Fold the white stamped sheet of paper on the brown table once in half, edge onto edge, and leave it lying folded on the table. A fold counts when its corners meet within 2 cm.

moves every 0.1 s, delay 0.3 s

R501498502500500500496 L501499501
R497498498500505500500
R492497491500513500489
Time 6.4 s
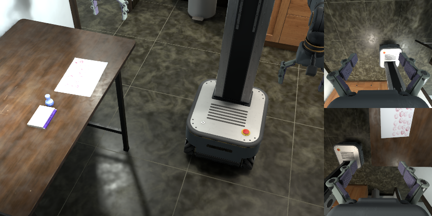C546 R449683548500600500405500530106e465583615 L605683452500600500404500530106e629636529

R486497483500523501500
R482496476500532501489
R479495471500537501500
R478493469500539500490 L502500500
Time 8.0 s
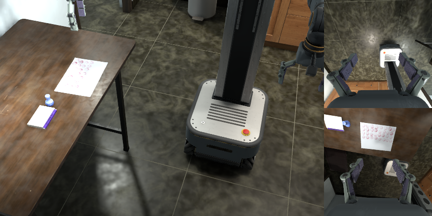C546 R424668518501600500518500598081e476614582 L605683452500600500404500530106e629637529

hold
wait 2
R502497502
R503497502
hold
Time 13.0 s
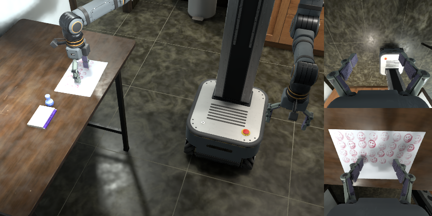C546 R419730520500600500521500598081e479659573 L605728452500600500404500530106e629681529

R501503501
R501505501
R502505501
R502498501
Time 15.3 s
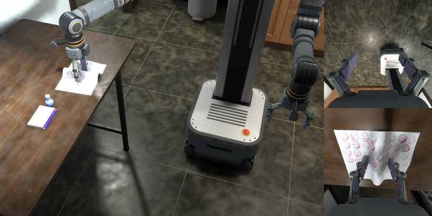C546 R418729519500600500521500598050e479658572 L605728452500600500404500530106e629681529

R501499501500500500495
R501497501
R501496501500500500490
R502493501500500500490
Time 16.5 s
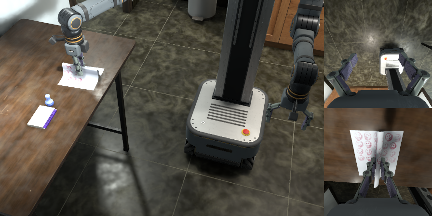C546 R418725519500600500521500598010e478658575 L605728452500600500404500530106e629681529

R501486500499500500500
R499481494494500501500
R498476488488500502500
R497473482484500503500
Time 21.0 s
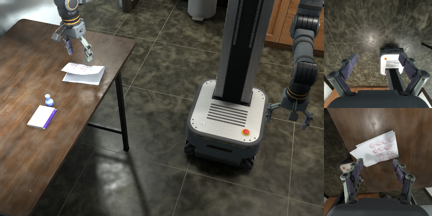C546 R419711524502600499407502537080e474655584 L605728452500600500404500530106e629681529

hold
hold
hold
R502504505500499500500
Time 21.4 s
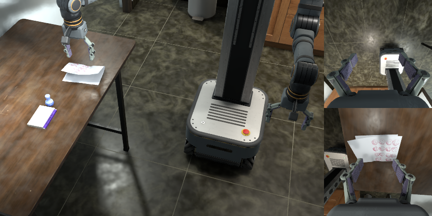C546 R419712524500600500402500521080e474656585 L605728452500600500404500530106e629681529

R504511510500498500500
R505519515500497500500
R506525517500496500500
R505529517499495500500
R505530514499495500500
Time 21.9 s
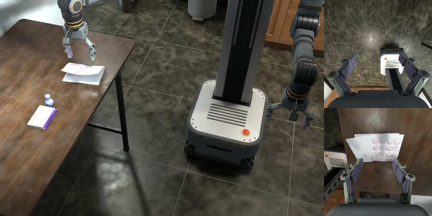C546 R420715527500600500402500519080e474657588 L605728452500600500404500530106e629681529

R504526510500495500500
R503521506
R502517503500498501500
R502514502
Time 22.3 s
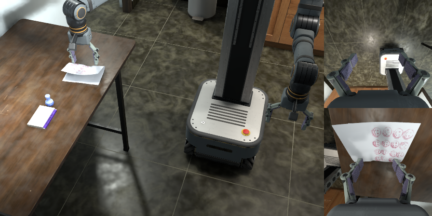C546 R421726532501600500401501513080e475659592 L605728452500600500404500530106e629681529

R502510501
hold
hold
hold
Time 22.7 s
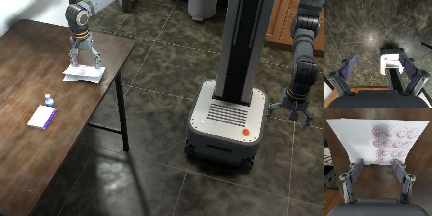C546 R422731532499600500401499511080e477661591 L605728452500600500404500530106e629681529

R501491501
R501479501500500500506
R500462501
R501450501500500500518
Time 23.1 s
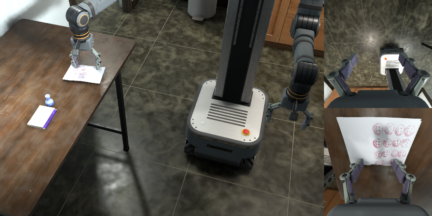C546 R422731532500600500401500511080e477661591 L605728452500600500404500530106e629681529

R502444501
R502444501500500499512
R501452501
R501463501
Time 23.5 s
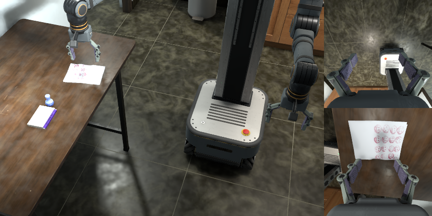C546 R421716532499600500401499511098e472655596 L605728452500600500404500530106e629681529

R501477501
hold
hold
hold
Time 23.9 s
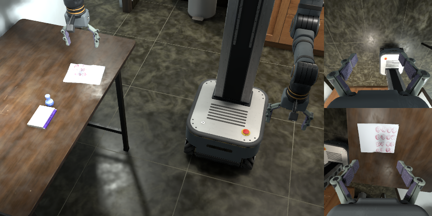C546 R421703532500600500401500511100e469649598 L605728452500600500404500530106e629681529

hold
hold
hold
hold
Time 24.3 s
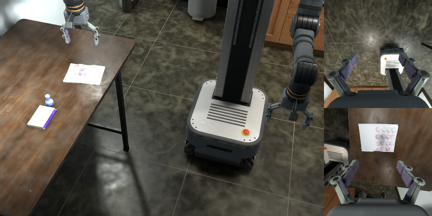C546 R421702532501600500401501511100e469649598 L605728452500600500404500530106e629681529

hold
hold
hold
hold
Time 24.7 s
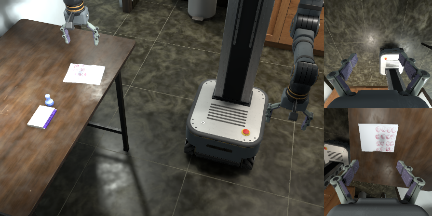C546 R421702532501600500401501511100e469649598 L605728452500600500404500530106e629681529

hold
hold
hold
hold
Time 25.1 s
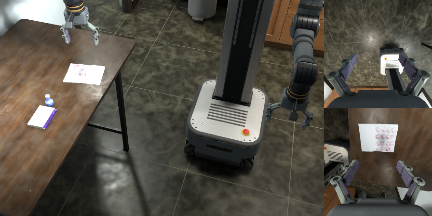C546 R421702532501600500401501511100e469649598 L605728452500600500404500530106e629681529

done
